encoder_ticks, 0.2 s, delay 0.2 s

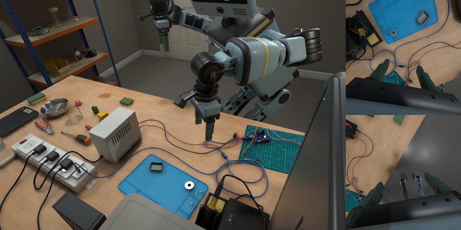R joints 148 1 -73 65 -74 115 -109, 498 25 301, 0 0 -100, 0 -100 0, 110. L joints 11 122 20 79 120 -87 3, 499 548 196, 5 0 -100, 3 -100 0, 72. Torso joints 295. Camera 676 1013 649, -14 -77 -62, -96 25 -10
3733,2055,1221,2787,1205,3355,813,110,2174,3438,2279,2946,3412,1058,2081,72,295

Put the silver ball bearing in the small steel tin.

3733,2055,1221,2786,1206,3356,813,110,2012,3457,2316,2820,3431,1145,2009,60,295
